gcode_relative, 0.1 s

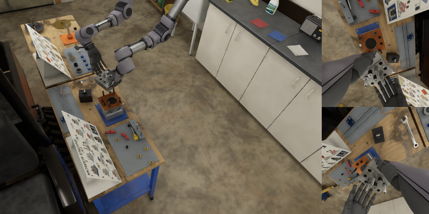R 529 -18 301, -1 97 -23, -4 -23 -97, 29, tips 55 104 75, 30 143 97, 5 154 102, -20 144 98, -44 122 85. L 530 24 300, -2 -97 -23, 4 -23 97, 30, tips 55 -104 75, 30 -144 95, 5 -154 101, -20 -146 94, -44 -122 86. Base. Camera 1140 857 1256, -52 -35 -78, -64 76 9

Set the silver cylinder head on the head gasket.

T1 G91 G1 X0.0 Y0.0 Z0.0 A0.0 B0.0 C0.0 S14.7
T2 G91 G1 X-0.3 Y-0.1 Z-0.3 A0.0 B0.1 C0.1 S15.7
T2 M100 (ring) -0.1 1.7 3.0
M100 (base) 6.5 30.2 -2.3
